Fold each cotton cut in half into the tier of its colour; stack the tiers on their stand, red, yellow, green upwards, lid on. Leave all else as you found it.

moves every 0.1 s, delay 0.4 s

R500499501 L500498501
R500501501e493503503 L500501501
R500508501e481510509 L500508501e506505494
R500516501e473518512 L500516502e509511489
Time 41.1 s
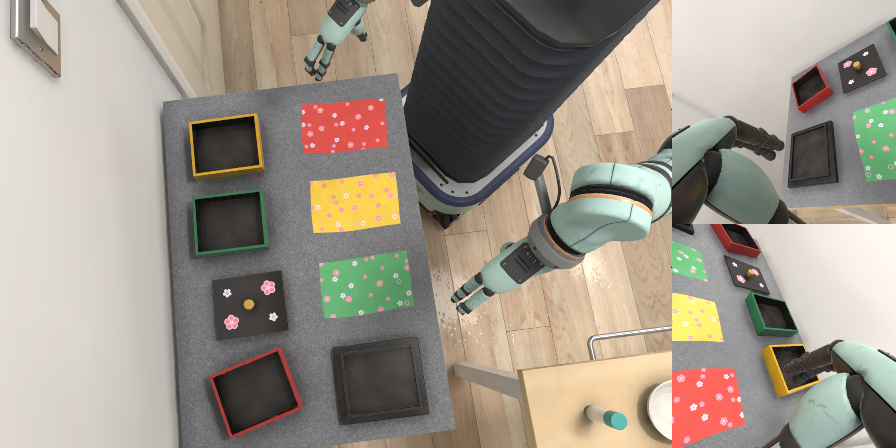C578 R496683360500600500425500434081t513490603i518589604m503590605e543677431 L544667269500600500575500566081t513510603i518411604m503410605e618664308

R500522501e471522512 L500522501e509516489
R500526501500500499500e470521513 L500526501e510517490
R500522501e475519509 L500522501500500500500e508516490
R500518501e480519506 L501518501e506515490
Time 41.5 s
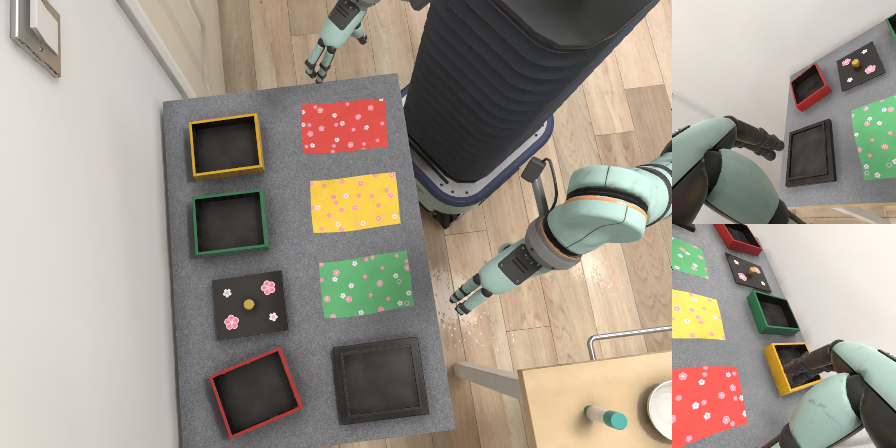C578 R496686360500600500425500434081t513490603i518589604m503590605e539679433 L544670269500600500575500566081t513510603i518411604m503410605e619664307

R501517502e481519504 L501516501e505514489
R501518501e479518504 L500517501e506513488
R500518501e480518503 L500517501e507512487
R499516501e488520499 L500515501e508509484
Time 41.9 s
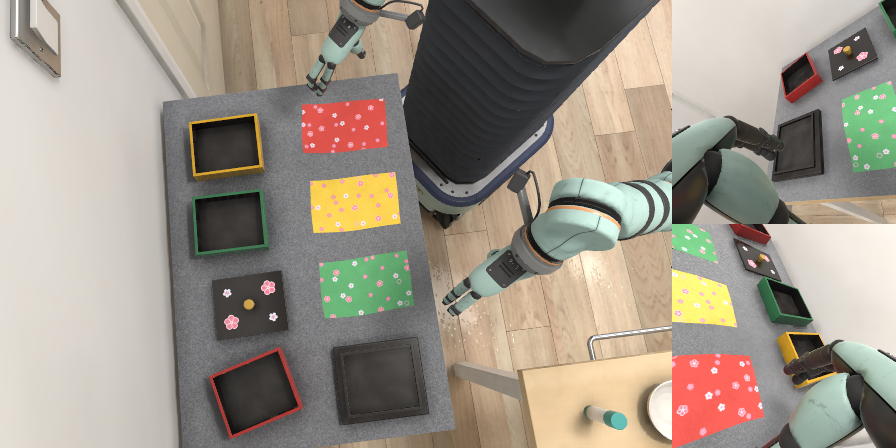C578 R496697360500600500425501434081t513490603i518589604m503590605e527688439 L544681269500600500575500566081t513510603i518411604m503410605e623672303

R500511501e498523494 L501510501e508504480
R501502501499500501500e501515494 Le508495482
hold
R501498501500500500500
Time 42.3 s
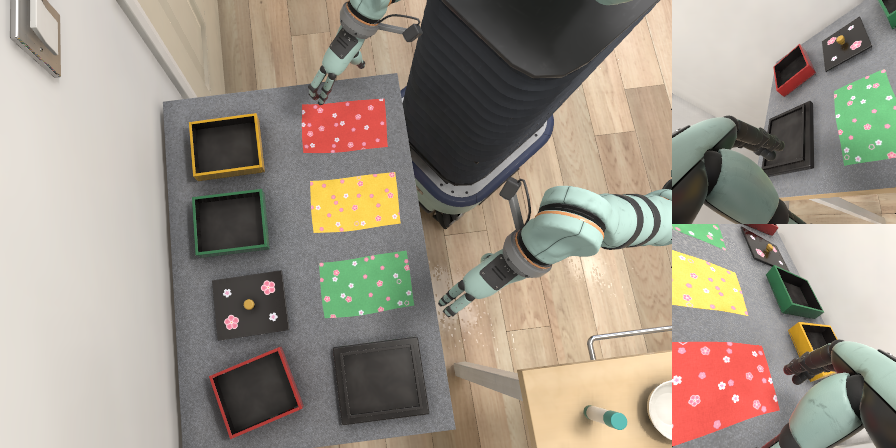C578 R496706361501600501425501434081t513490603i518589604m503590605e518696441 L544690269500600500575500566081t513510603i518411604m503410605e626678298

hold
L500499502
hold
B502504497
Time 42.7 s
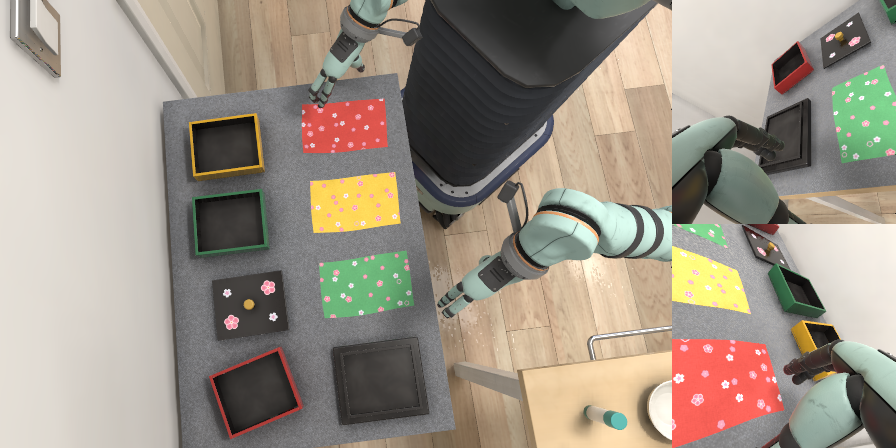C578 R496708360500600500425500434081t513490603i518589604m503590605e518703439 L544691269500600500575500566081t513510603i518411604m503410605e629678291

B505512490
B509521481
B513530474
B517539467
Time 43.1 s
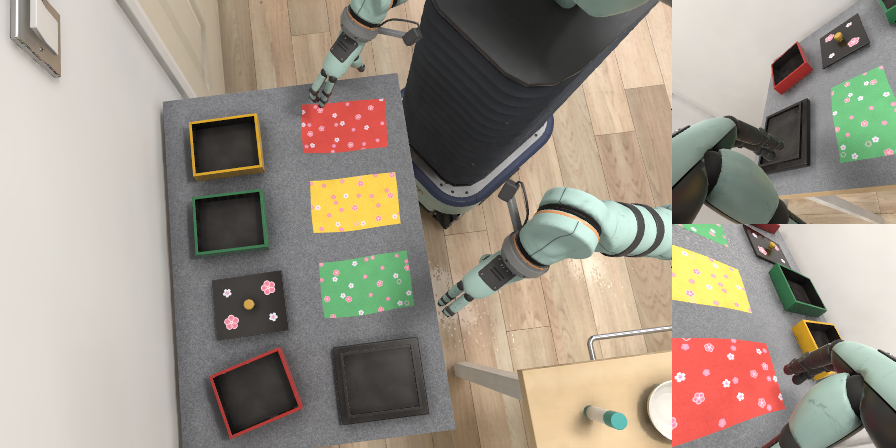C578 R496708360500600500425500434081t513490603i518589604m503590605e518703439 L544691269500600500575500566081t513510603i518411604m503410605e629677291

B520546460
B523551455
B526555452
B527557450
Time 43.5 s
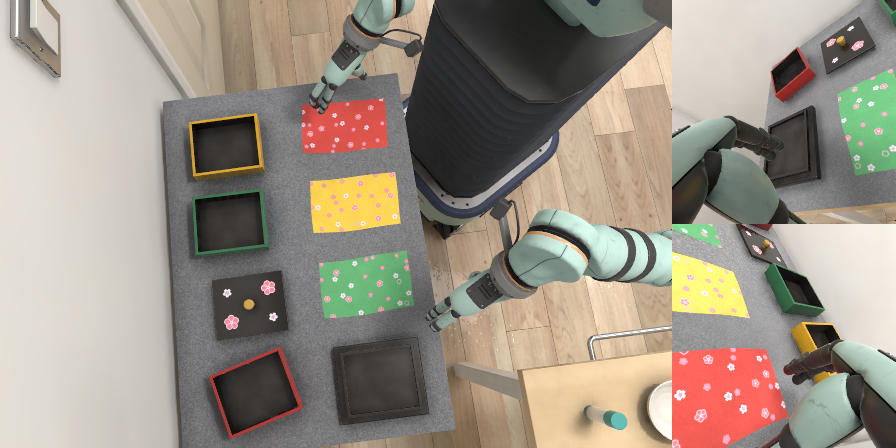C578 R497708356500600500421500439081t513490603i518589604m503590605e523703433 L538691261500600500579500561081t513510603i518411604m503410605e626677280

B527559448
R500499501 B527559448
B526557450
B525554453
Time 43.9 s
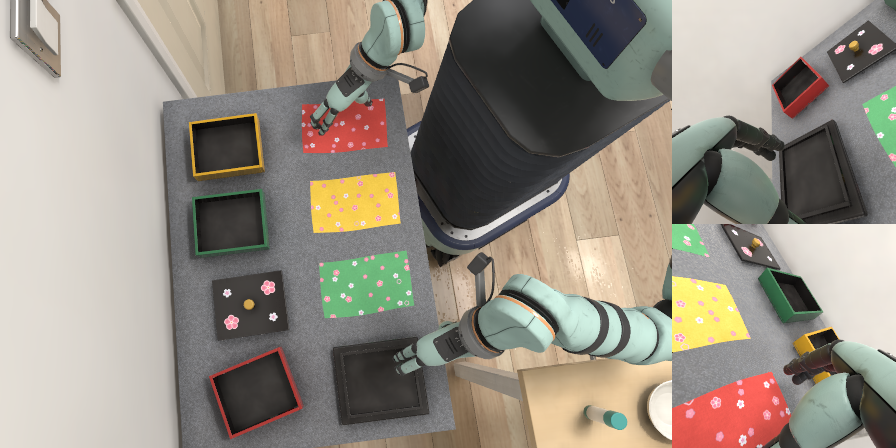C578 R498708344500600500413500451081t513490603i518589604m503590605e534703418 L526691244500600500587500549081t513510603i518411604m503410605e615677252

B522548458
B519541464
B515534470
B511526477
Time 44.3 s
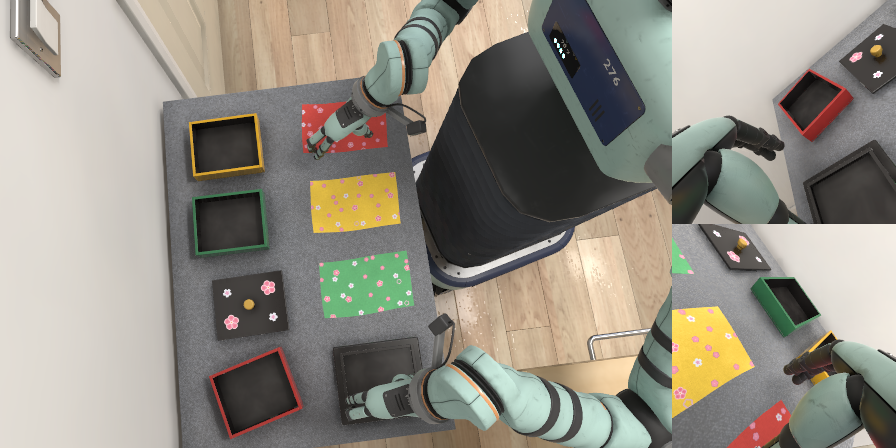C578 R496708329500600500406500467081t513490603i518589604m503590605e546703394 L506692227500600500594500533081t513510603i518411604m503410605e593677215

B507517486
B503507494
hold
hold
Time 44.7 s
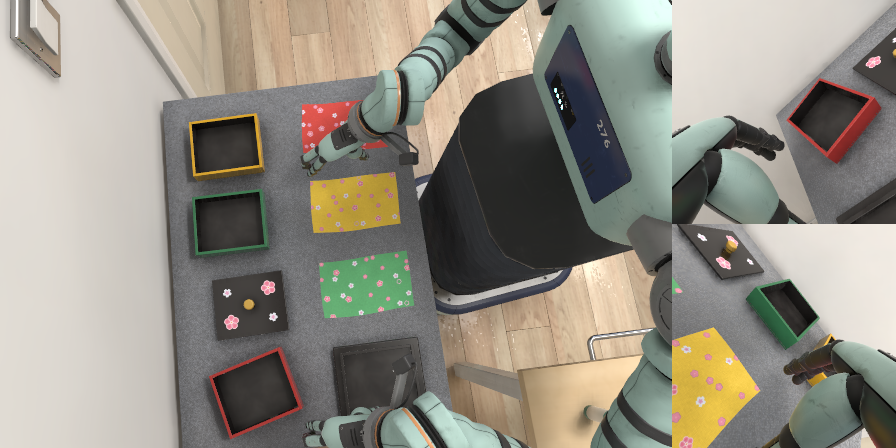C578 R494708323500600500403500476081t513490603i518589604m503590605e550703384 L495692219500600500597500524081t513510603i518411604m503410605e582677202

hold
hold
hold
hold
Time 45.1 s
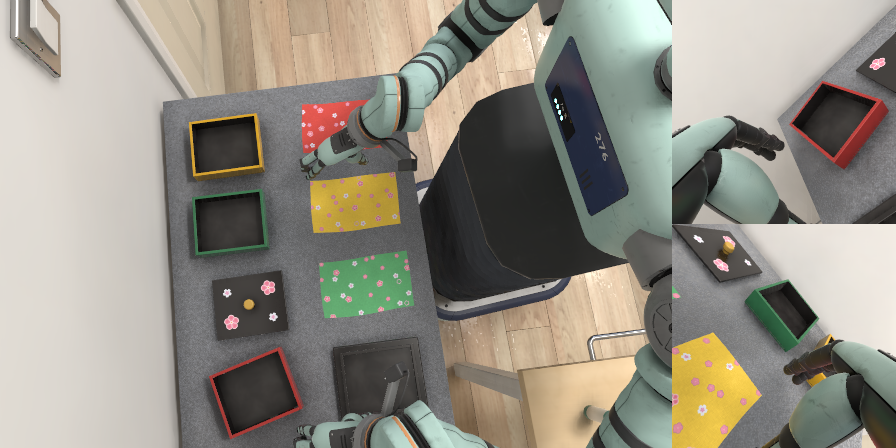C578 R494708322500600500403500477081t513490603i518589604m503590605e551703381 L493691219500600500597500523081t513510603i518411604m503410605e579677197

hold
hold
R502500500t500502500i500499500m500499500
R503501497500501500500t500507502i500495501m500497500
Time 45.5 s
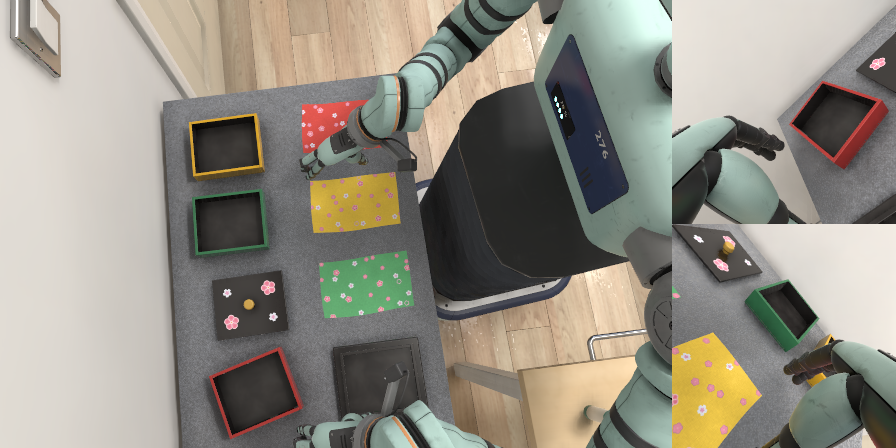C578 R494708321500600500403500477081t513490603i518589604m503590605e551703381 L493692218500600500597500523081t513510603i518411604m503410605e579677198

R505503494500502500500t500504501i500496501m500495500
R507506491500503500500t500507501i500493501m500493500
R509508489500504500500i500494500m500489500e499500498
R510509488500504500500t500507500i500493500m500488500e494499501
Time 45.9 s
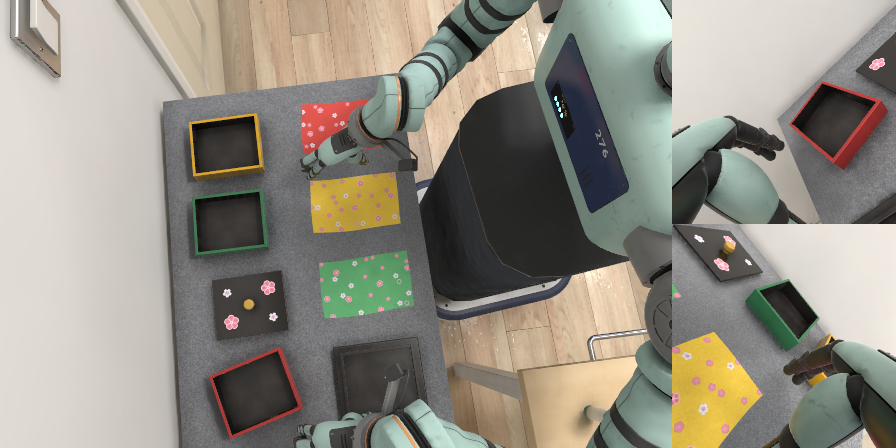C578 R495709321500600500402500478081t513492604i518587605m503589605e551703380 L493692218500600500597500523081t513510603i518411604m503410605e579677198

R510510488499504500500t500510500i500490500m500488500
R510510489499504500500t500510500i500488500m500488500
R509509490500503500500t500510500i500489500m500489500
R508507491500503500500t500509500i500489500m500495500
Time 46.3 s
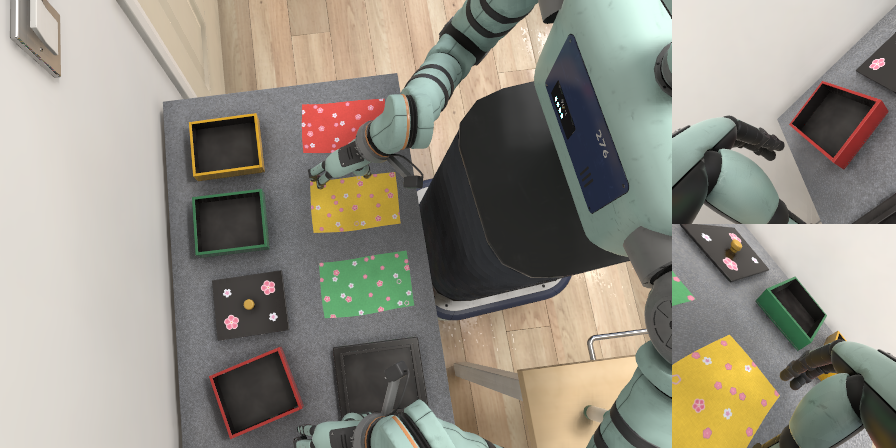C578 R497712317500600500401500483069t513498605i518580606m503580605e552703379 L493692218500600500597500523081t513510603i518411604m503410605e579677198

R506504494t500509500i500495500m500495500
R503502497500501500500t500502500i500495500m500496500
Rt500503500
Rt500502499i500497499m500499499
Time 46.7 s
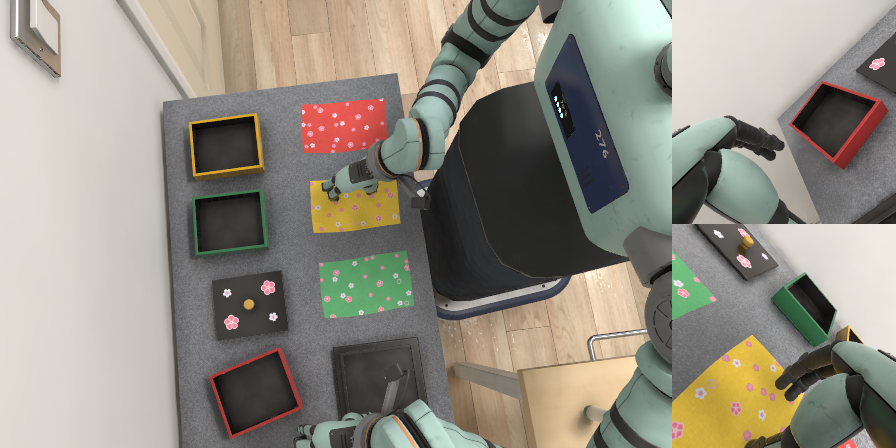C578 R501717311500600500401500488044t513509605i518567605m503566605e553703376 L493692218500600500597500523081t513510603i518411604m503410605e579677198

Rt500509498i500494499m500498499
Rt500502500i500499500m500499500
Rt500505499i500497500m500498500
R501499501t500498501i500503501m500501501
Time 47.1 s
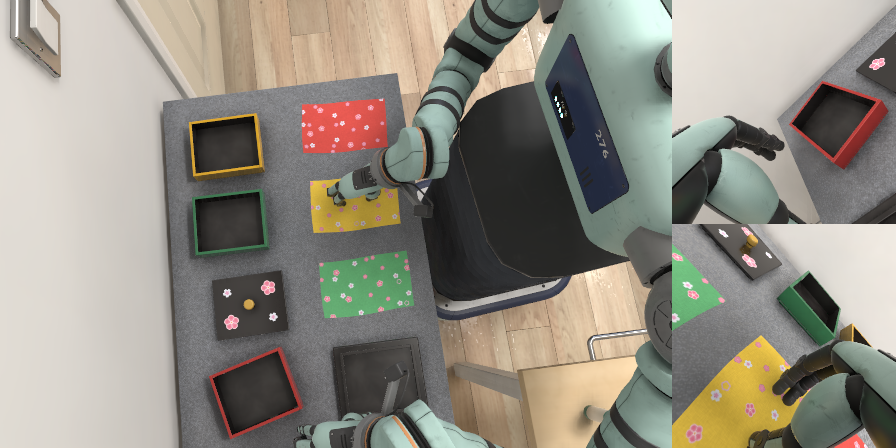C578 R502718310500600500401500490034t513515605i518561606m504561605e554704374 L493692218500600500597500523081t513510603i518411604m503410605e579677198

R502498501
R502498502i500503500
Rt500499500
hold
hold
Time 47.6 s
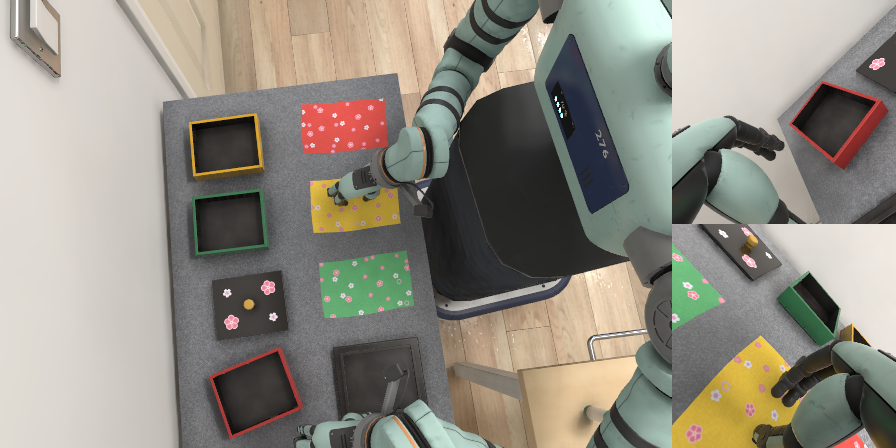C578 R502718310500600500401500490026t513520604i518558605m504560605e554704374 L493692218500600500597500523081t513510603i518411604m503410605e579677198

hold
R500499500
R500501500
R500503500
R499504500
R499503500
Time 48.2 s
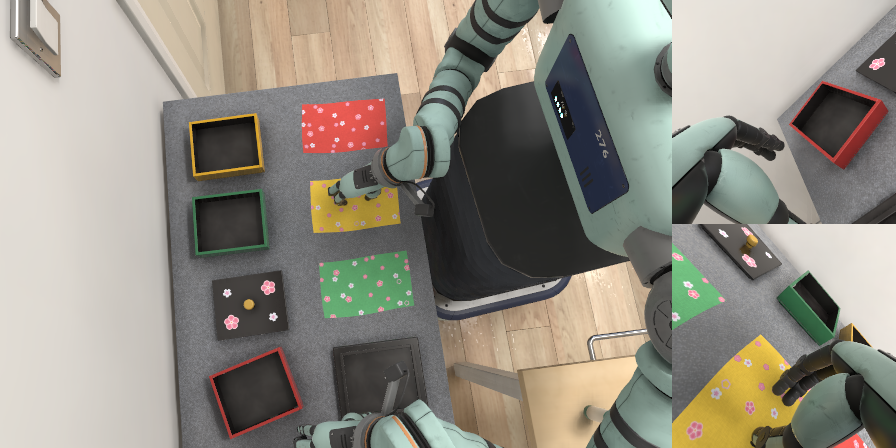C578 R503718310500600500401500490031t513518605i518561605m504561605e554704375 L493692218500600500597500523081t513510603i518411604m503410605e579677198

R500502501
R501502501
R501502501
R500502501e495499504
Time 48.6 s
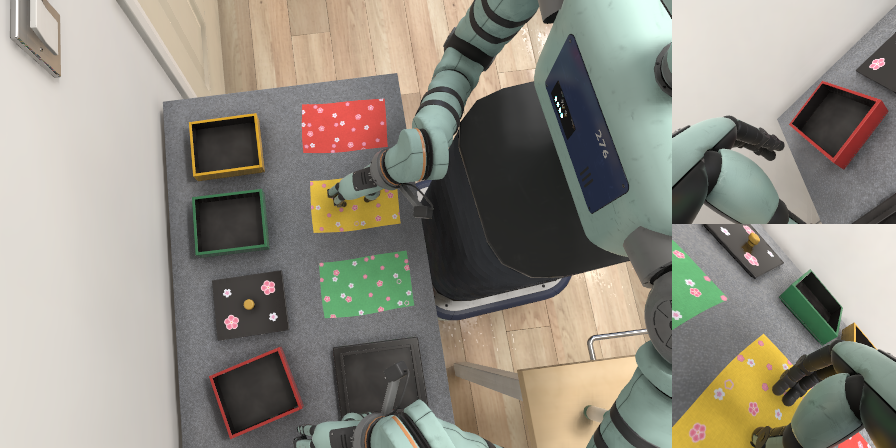C578 R502720310500600500401500490031t513518605i518561605m504561605e554704375 L493692218500600500597500523081t513510603i518411604m503410605e579677198

R500502501
R501502501
R501502500
R501499501
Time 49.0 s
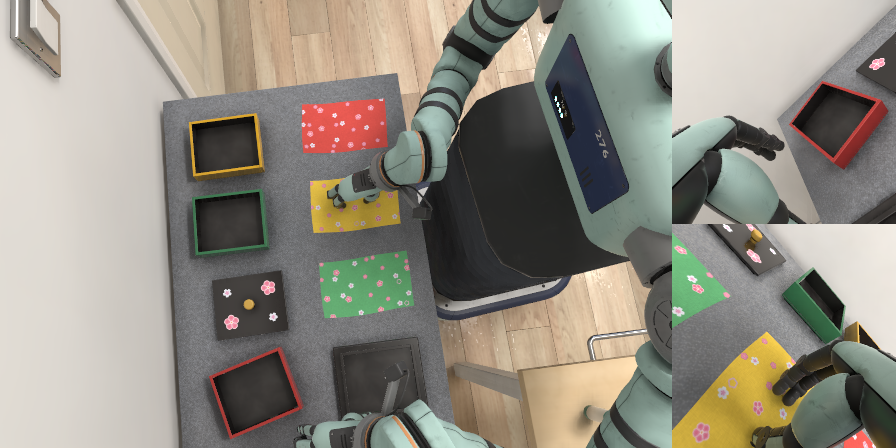C578 R502721310500600500401500490031t513518605i518561605m504561605e554704376 L493692218500600500597500523081t513510603i518411604m503410605e579677198

R501498501
hold
hold
hold
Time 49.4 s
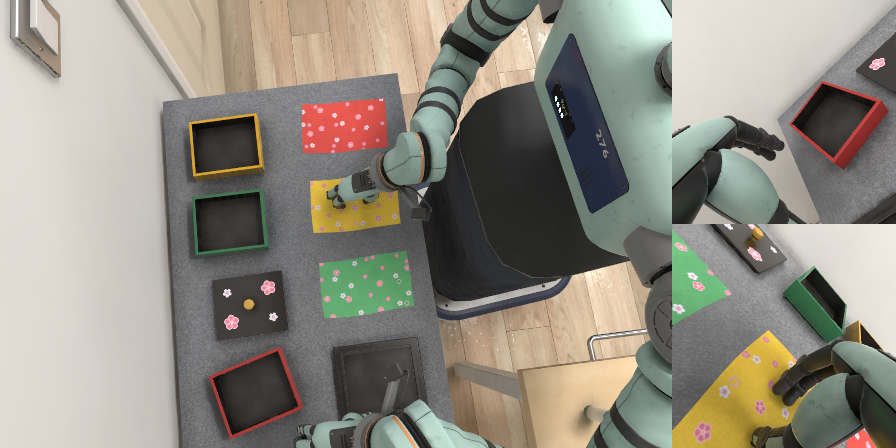C578 R502722310500600500401500490031t512518604i518561605m503561605e553703377 L493692218500600500597500523081t513510603i518411604m503410605e579677198

hold
hold
R501500500
R501501500
R501502501
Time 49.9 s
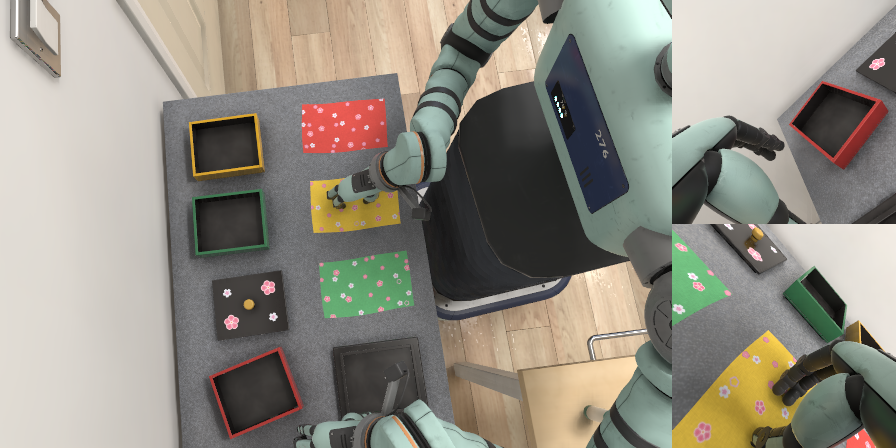C578 R502722310500600500401500490031t513518604i518561605m504561606e553703377 L493692218500600500597500523081t513510603i518411604m503410605e579677198

hold
Rm500499500
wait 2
Rt500502500i500499500
R501501501t501508498i500495499m500497499
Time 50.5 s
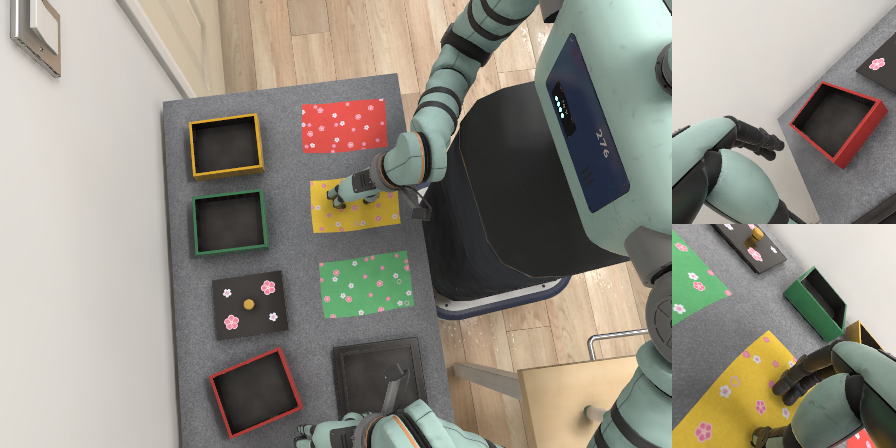C578 R502722310500600500401500490031t513518604i518561605m503562605e553703377 L493692218500600500597500523081t513510603i518411604m503410605e579677198

Rt501514497i500492499m500495499
Rt501516496i500491498
Rt502518494i500488497m500493498
R501501501t501512496m500494498
Rt500503500i500496500m500496500
R501500501i500499501m500497501
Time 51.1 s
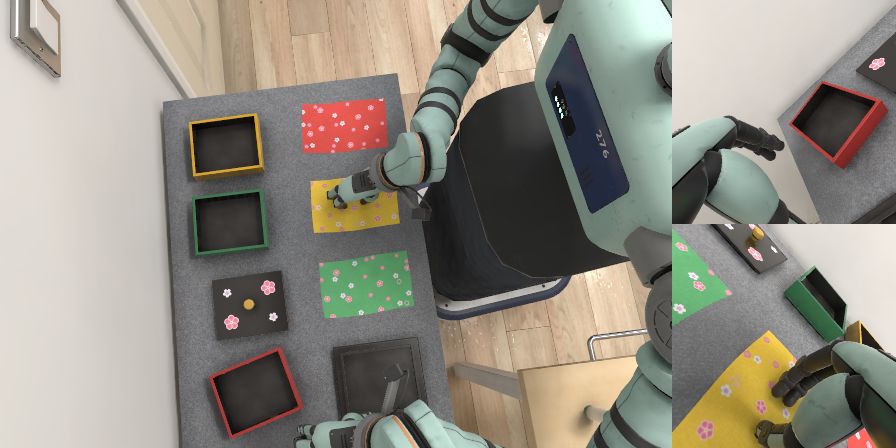C578 R502722309500600500401500490020t513526603i518557605m503559604e553703377 L493692218500600500597500523081t513510603i518411604m503410605e579678198

R501500501t498486505i500506503m500500502
R501501501m500500502
R501502501t499493503i500504502m500502501
Rt500502500i500501500m500500501
R501502501t501508498i500497499m500499500
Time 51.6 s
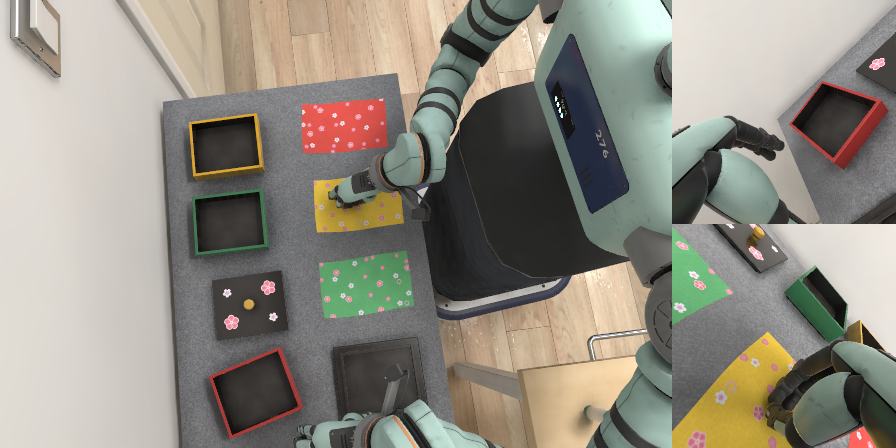C578 R502722309500600500401500490001t514537600i518548603m503554603e553703377 L493692218500600500597500523081t513510603i518411604m503410605e579677198

Rt501509498i500496499m500498500
R500501501t502514496i500493498m500496499
Rt501513495i500492497m501495499
Rt502515493i499489496m501493498
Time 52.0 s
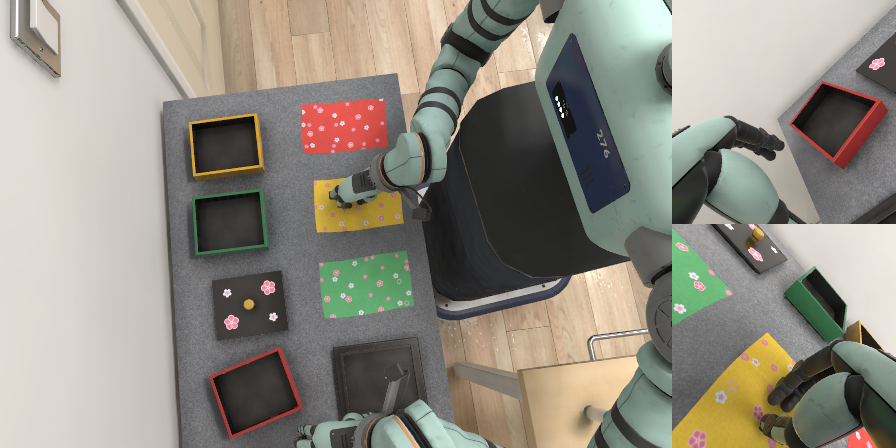C578 R502722309500600500401500490010t513529603i517549604m503554604e553703377 L493692218500600500597500523081t513510603i518411604m503410605e579677198

R501498501t502512494
Rt502511495m500495499
Rt503511495i500488495
Rm500497500
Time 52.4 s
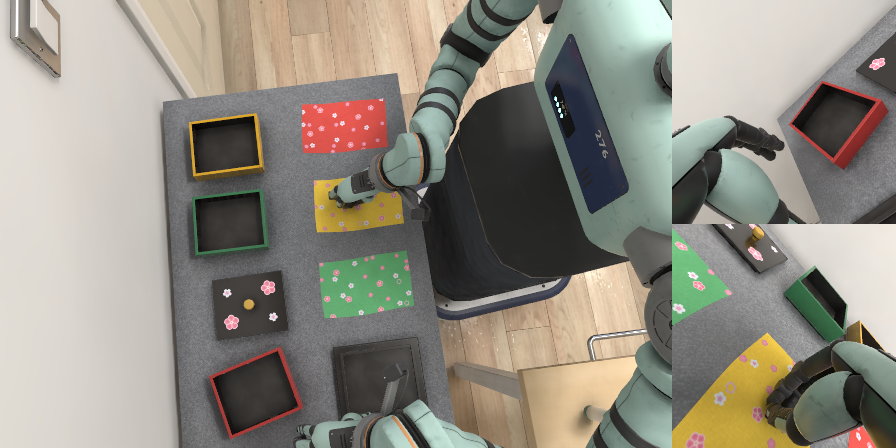C578 R502722309500600500401500490000t514539601i518546603m503552604e553703377 L493692218500600500597500523081t513510603i518411604m503410605e579678198

Rt503512494i500487494m500497499
Rt500488504i500504501m500502502
Rt500489504i498503501m500501502
R501497501t501493503i498503501m500503501
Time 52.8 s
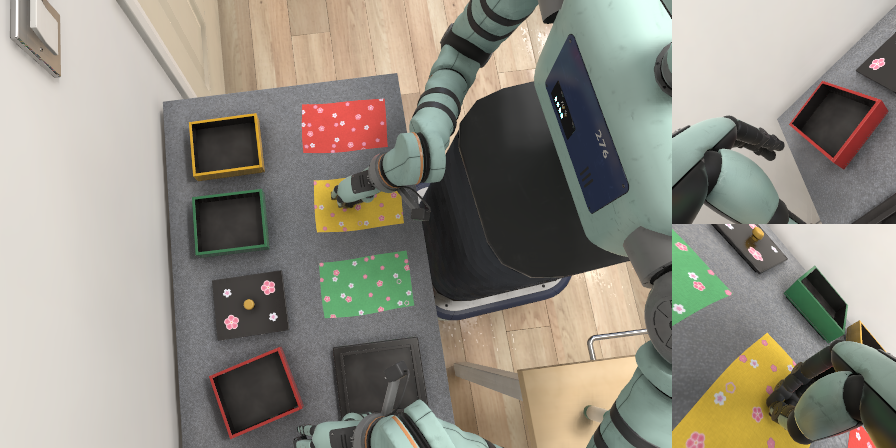C578 R502722309500600500401500490000t512542600i518546604m504547603e553703377 L493692218500600500597500523081t513510603i518411604m503410605e579677198

R501494501t500491502i499506501m500504501
R501494501t500492501i500507501m500506501
R501494501t500494501i500504501m500503501
Rt500492500i500506500m500506500
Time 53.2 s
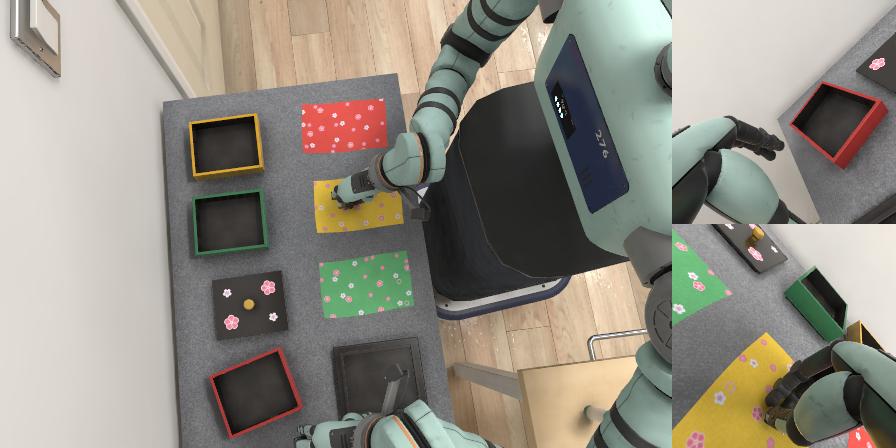C578 R502722310500600500401500490002t513533604i518547605m504548605e553703376 L493692218500600500597500523081t513510603i518411604m503410605e579677198

R502497501t500497500i500501500m500502500
R503498501t500493500i500506500m500507500
R504499501t500498500i500502500m500502500
R504499501t500493500i500507500m500507500
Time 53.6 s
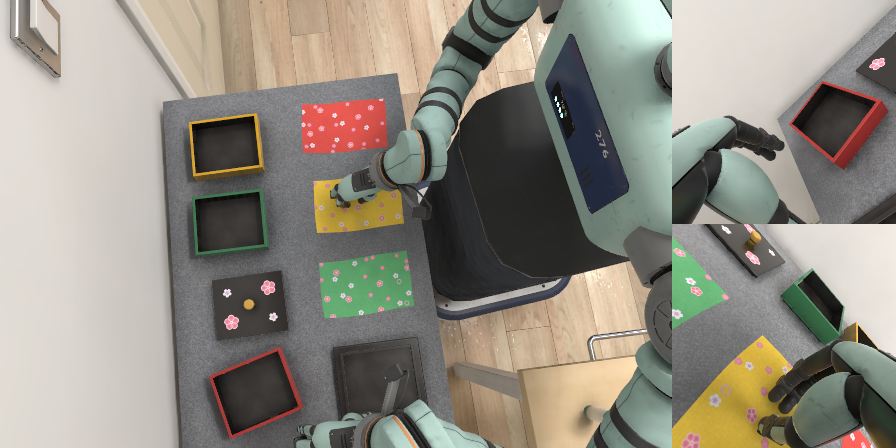C578 R502720310500600500401500490013t513527605i518553606m504553606e553704375 L493692218500600500597500523081t513510603i518411604m503410605e579677198

R503499501t500498500i500502500m500501500
R503499501t500493500i500506500m500506500
Rt500490500i500510500m500510500
Rt500484500i500515500m500515500
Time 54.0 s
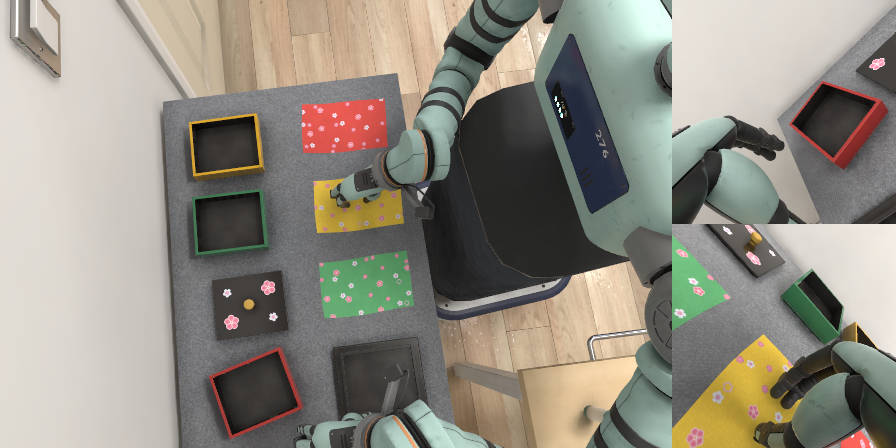C578 R503720310500600500401500490023t512521604i518557605m504558605e554704375 L493692218500600500597500523081t513510603i518411604m503410605e579677198

Rt500485500i500515500m500515500
hold
hold
R501499501
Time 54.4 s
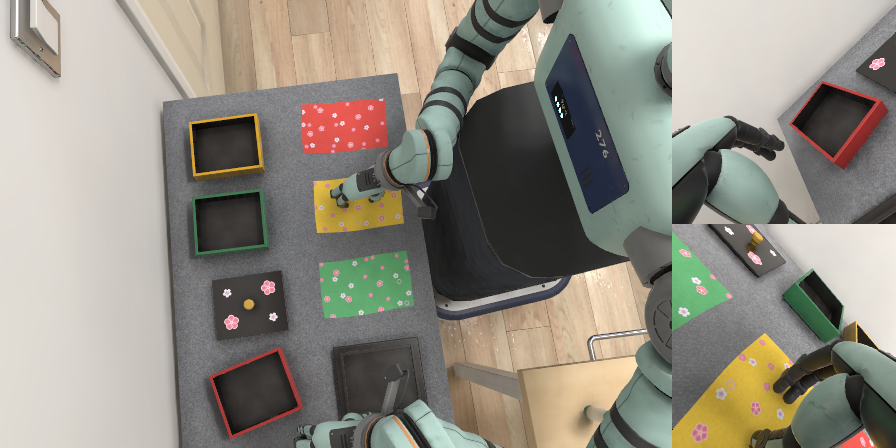C578 R504720310500600500401500490040t512513605i518566606m504566606e555704375 L493692218500600500597500523081t513510603i518411604m503410605e579677198

R501501501
R501502501
R501502501
R501502501
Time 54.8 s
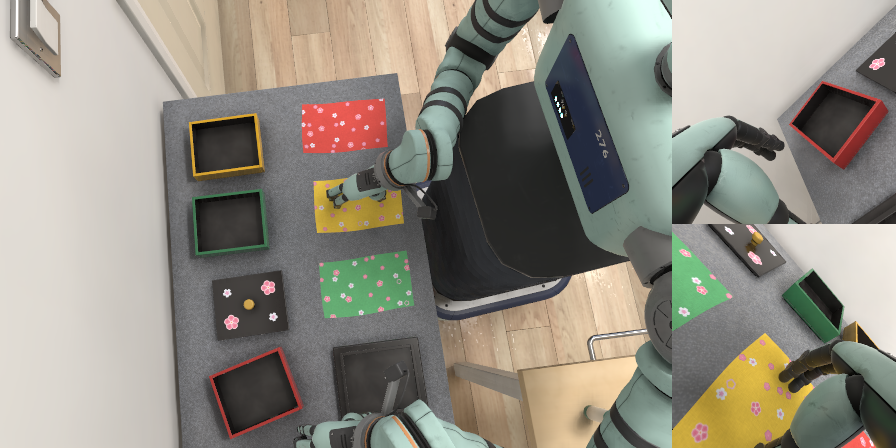C578 R504720310500600500401500490064t512501605i518578606m504578606e555704375 L493692218500600500597500523081t513510603i518411604m503410605e579677198

R501502500
R501501500
R500501501
R500502501
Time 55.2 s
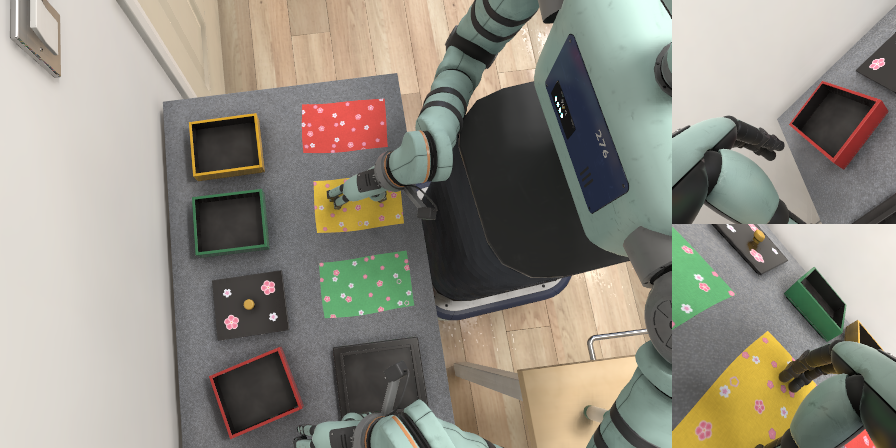C578 R504721310500600500401500490065t512500604i518578606m504578606e555704376 L493692218500600500597500523081t513510603i518411604m503410605e579677198

R501498501
R501498501
hold
hold
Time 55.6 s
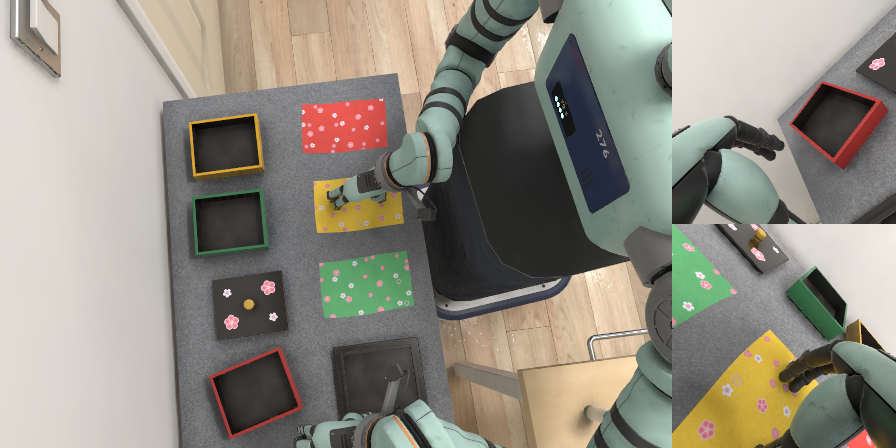C578 R504722310499600500401499490065t512500604i518578606m504578605e555704376 L493692218500600500597500523081t513510603i518411604m503410605e579677198

hold
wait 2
R500500501
R500502501
hold
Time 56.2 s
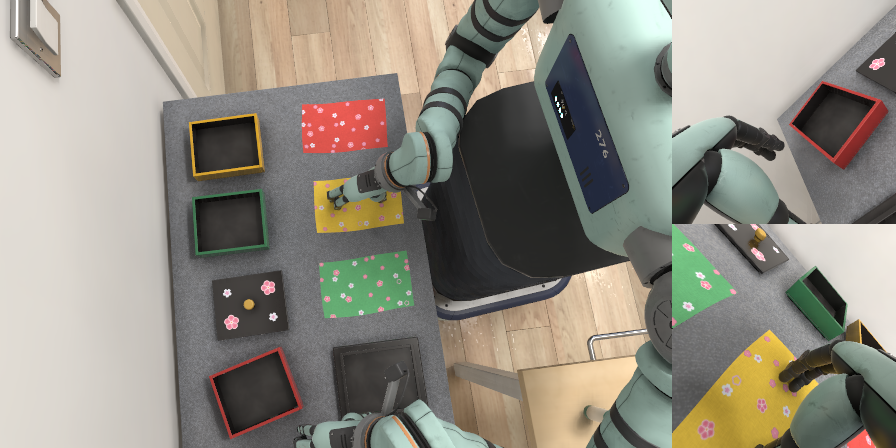C578 R504722310500600500401500490065t512500604i518578606m504579605e555704376 L493692218500600500597500523081t513510603i518411604m503410605e579677198

R501502501500500500500
Rm499501500
Rt501499500
hold
hold
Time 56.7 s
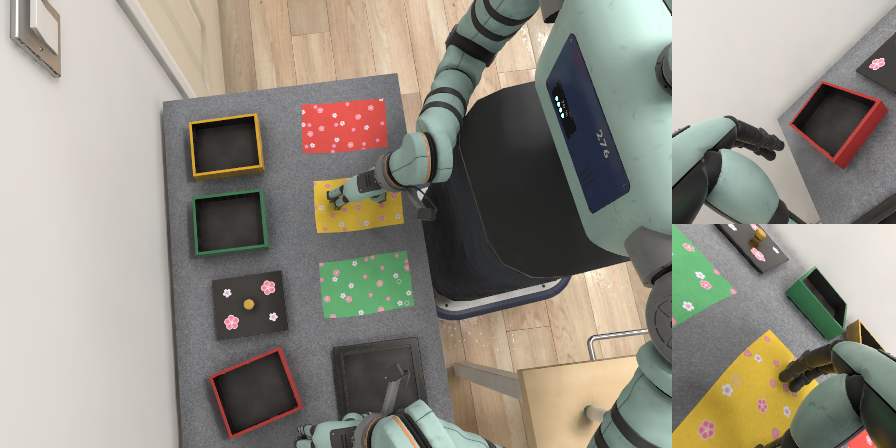C578 R504722310499600500401499490065t512500604i518578605m504578605e555704377 L493692218500600500597500523081t513510603i518411604m503410605e579677198

Rt501501500m500499501
Rt501505500i500497500m500498500
Rt501510500i500494500m500496500
hold
Rt501513500i500492500m500494500
Rm500494500
Rt501511500m500494500
R500501501t501508500
Rm500497500
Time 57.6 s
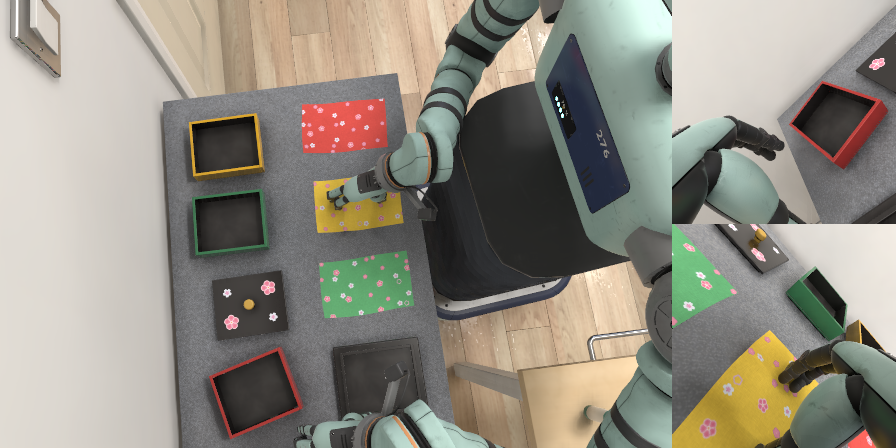C578 R504722309499600500401499490060t512503604i518575605m503577605e555704377 L493692218500600500597500523081t513510603i518411604m503410605e579677198

R500502501t501505500
Rt501506500i500496500m500498500
hold
Rt501508500i500494500m500498500
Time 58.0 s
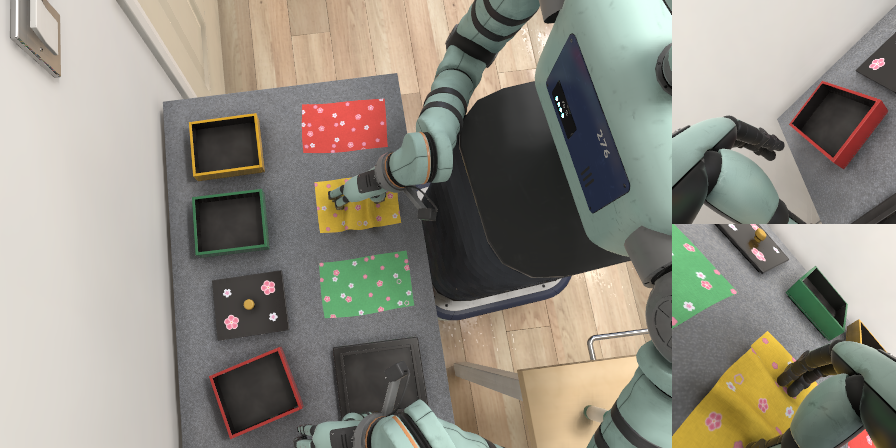C578 R504722309500600500401500490051t512508604i518572605m503571605e555704376 L493692218500600500597500523081t513510603i518411604m503410605e579678198

R501501501t501514499i500490500m500496500
Rt501518498i500488499m500495500
R500502501t501517498i500489499m500494500
Rt501513498i500489499m500494500
Rt500505499i500492499m500494499
Rt500501500m500495500
Rt500495501i500496500m500498500
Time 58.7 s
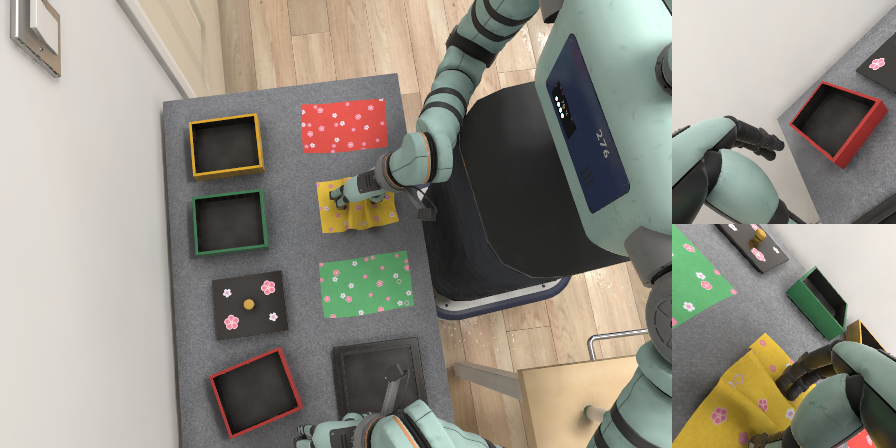C578 R504722309500600500400500490039t513516604i518567605m503567605e555704376 L493692218500600500597500523081t513510603i518411604m503410605e579678198

Rt499491502i500499500m500502501
Rt499489502i500500501m500504501
Rt499491501
Rt500490501m500504500
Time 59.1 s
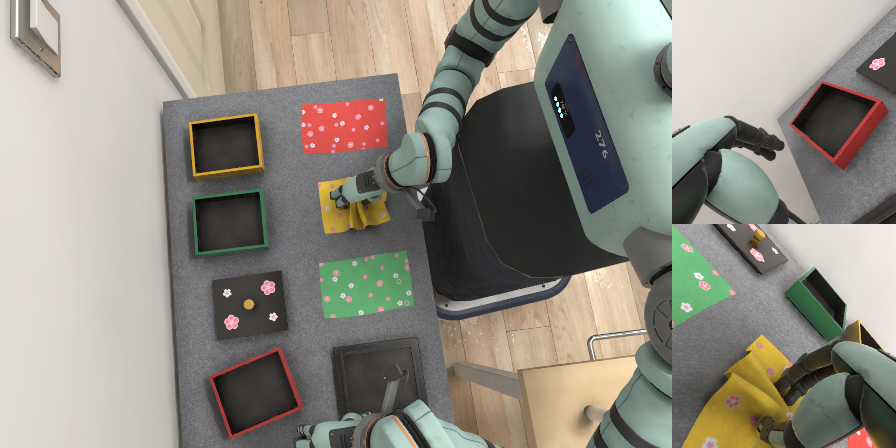C578 R504722309499600500400499490023t513527603i518563605m503561604e555704377 L493692218500600500597500523081t513510603i518411604m503410605e579677198

Rt500491501
Rt500492500m500503500
Ri500500499m500500501
Rt500493500m500499500
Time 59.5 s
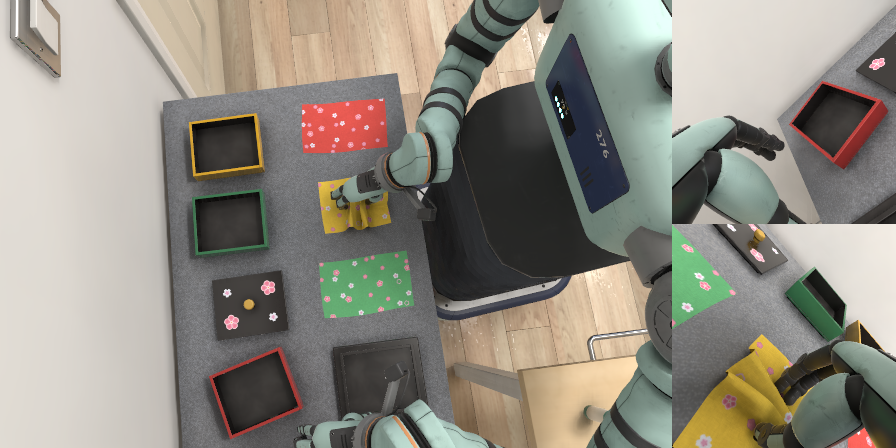C578 R504722309499600500401499490030t513520604i518564606m503562605e555704377 L493692218500600500597500523081t513510603i518411604m503410605e579677198

hold
hold
Rt500500501i500499500
Rt500501500
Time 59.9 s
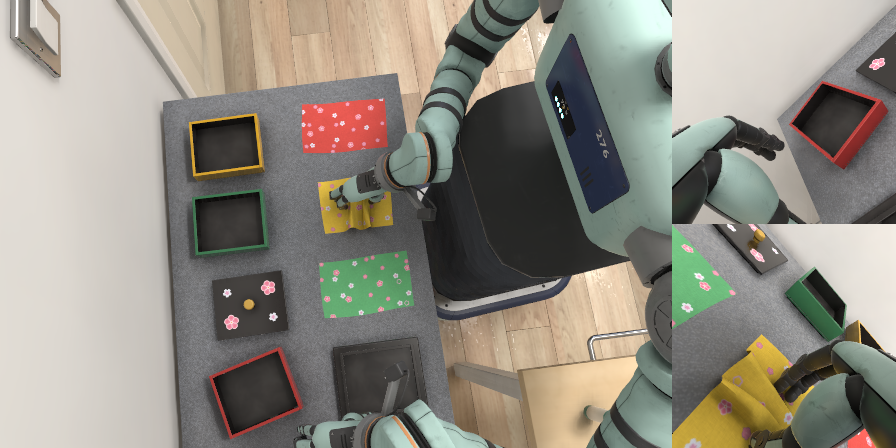C578 R504722309499600500401499490038t513514604i518564606m503565605e555704377 L493692218500600500597500523081t513510603i518411604m503410605e579677198

R502501501t500500501i500501500m500501500
Rt500496500i500505500m500503500
R501500501t500495500m500503500
Rt500494500m500503500
R501501501t500494500m500503500
Rt500494500
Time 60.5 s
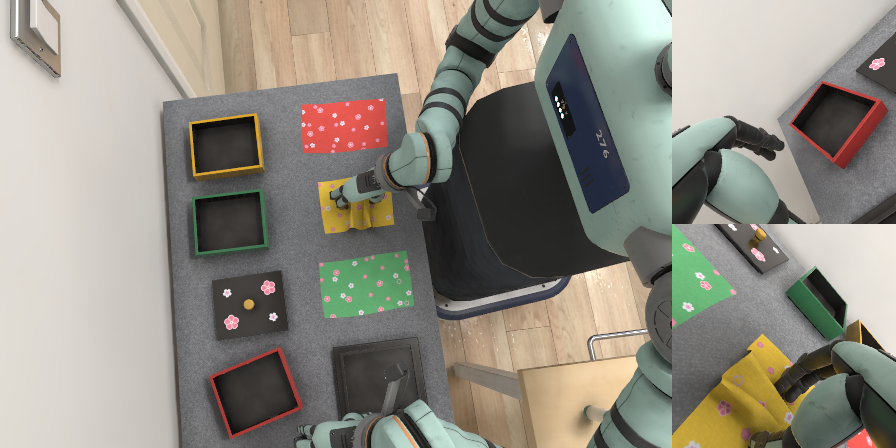C578 R504722309500600500401500490038t513514604i518564605m503566605e555704376 L493692218500600500597500523081t513510603i518411604m503410605e579677198

Rm500502501
Rt501491500i500503500m500505501
Rt501490500i500503501m500506501
Rt501491500
hold
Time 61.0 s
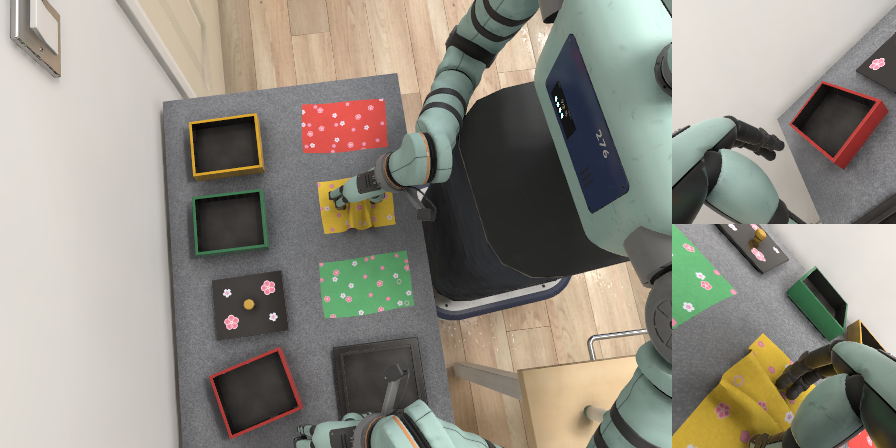C578 R504722309500600500400500490043t512512604i518568605m503569605e555704376 L493692218500600500597500523081t513510603i518411604m503410605e579677198

Rt500498500i500504500m501508501
Rt500502500m501508500
Rt500501500i500508499m501511500
R499500501m500511500
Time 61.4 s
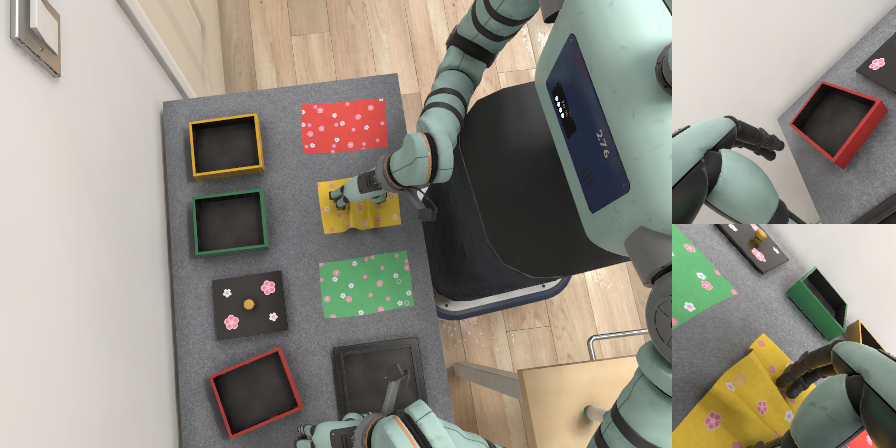C578 R504722309499600500401499490055t513503604i518571606m503571605e555704376 L493692218500600500597500523081t513510603i518411604m503410605e579677198

Ri500507499
Rt499500500i500501500
R501501502t499498500i500501500m500507500
hold
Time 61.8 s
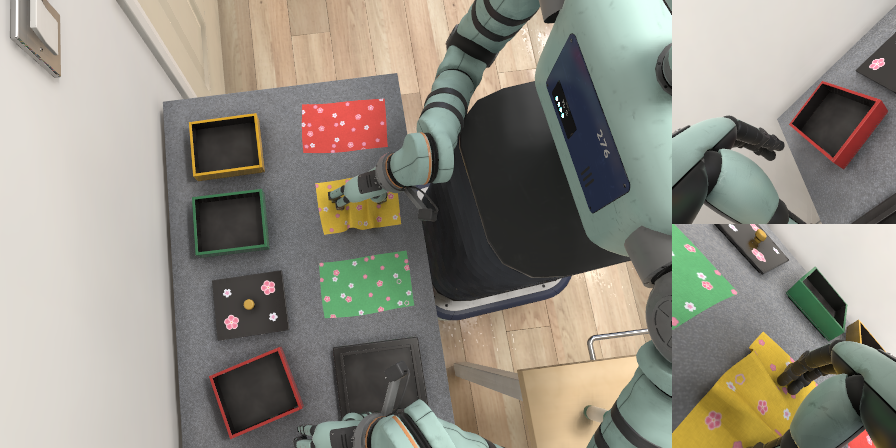C578 R504722309499600500401499490060t513503604i518575605m504576605e555704376 L493692218500600500597500523081t513510603i518411604m503410605e579677198

Rt500497500i500500501m499506500
R500500501m499503500
Rt499494500i500502500m499505500
R500501501t499494500
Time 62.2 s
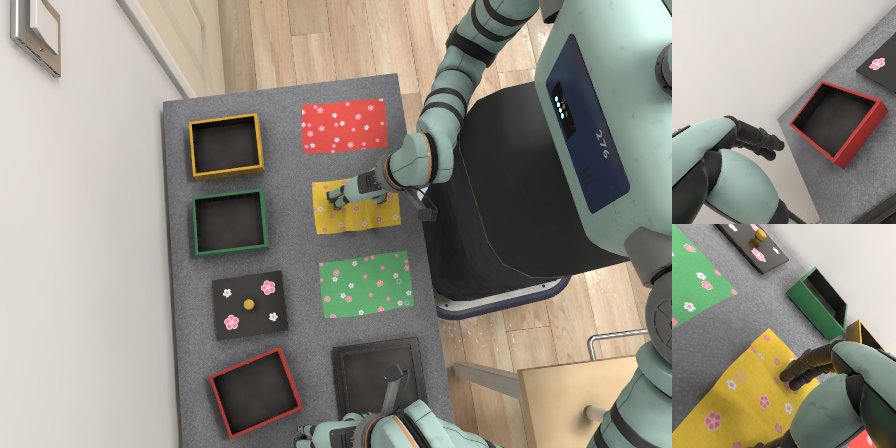C578 R504722309499600500401499490065t513503604i518579605m504582605e555704376 L493692218500600500597500523081t513510603i518411604m503410605e579677198

Rt500496500i500502500
Rt500499500m500504501
Rm500503501
hold
Rt500502500i500499500m500501500
Rt501507501i500496500m500498500
Rt501510501i500494501m500497500
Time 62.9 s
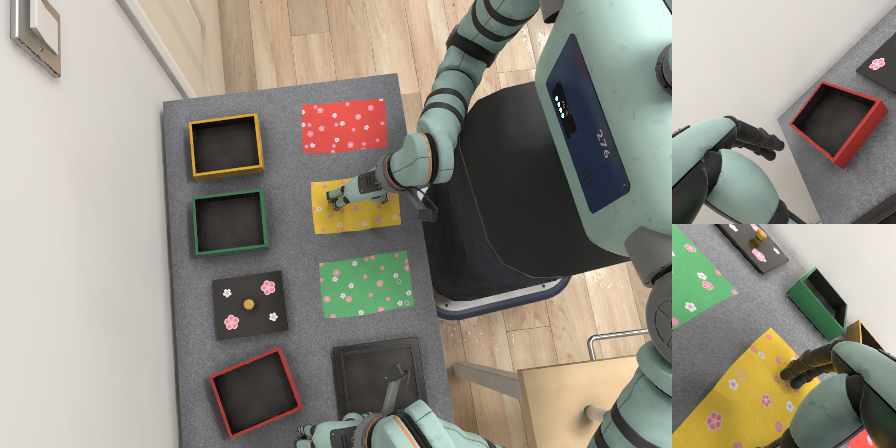C578 R504722309499600500401499490073t512496604i518581605m503583605e555704376 L493692218500600500597500523081t513510603i518411604m503410605e579677198

R500500502m500496500
Rt500505500i500498500m500497500
hold
R501498501t500501500i500500499
R500497501m500498500
R500496501499500500500
